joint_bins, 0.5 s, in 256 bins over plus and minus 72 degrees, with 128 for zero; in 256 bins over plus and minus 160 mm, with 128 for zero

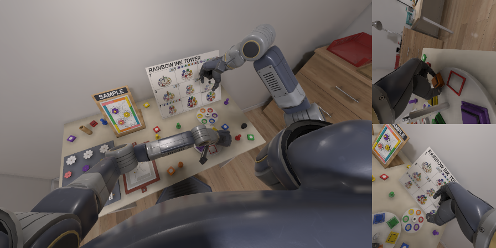R joints 60 67 -60 109 69 -88 9, 477 -223 278, 0 1 -100, 89 46 0, 31, tips 15 15 124, 15 79 125, 6 44 74, -10 40 66, -22 39 60. L joints -16 41 -75 77 36 -45 -38, 299 -265 31, 42 -21 -89, 44 90 0, 20, tips 15 -22 124, 15 -70 125, 6 -45 64, -10 -43 57, -22 -41 52. Torso joints 617. Base. Head -15 60. Camera 98 -19 661, 48 -13 -87, -26 -96 0

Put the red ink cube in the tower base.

163 105 121 128 146 124 74 81 128 128 128 128 128 128 128 128 128 128 128 128 128 128 128 139 131 127 153 129 109 134 81 128 132 128 128 123 128 128 129 134 128 130 133 129 129 132 128 128 128 128 128 128
